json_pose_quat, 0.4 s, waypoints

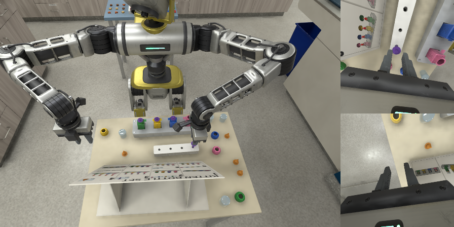R 397 -283 986, 0 0 -100, -2 100 0, 34. L 392 146 943, 0 0 -100, -100 -2 0, 24. Base. Camera 747 8 1614, -59 6 -81, 7 100 2
{"right": {"position": [0.397, -0.283, 0.986], "rotation": [0.001, -0.010, 1.000, 0.000], "gripper": 0.034}, "left": {"position": [0.392, 0.146, 0.943], "rotation": [0.002, 0.715, -0.699, -0.001], "gripper": 0.024}, "base": [0.000, 0.000, 0.000]}

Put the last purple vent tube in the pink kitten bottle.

{"right": {"position": [0.397, -0.283, 0.985], "rotation": [0.002, -0.010, 1.000, 0.001]}, "left": {"position": [0.395, 0.148, 0.943], "rotation": [-0.002, 0.713, -0.701, -0.001]}}
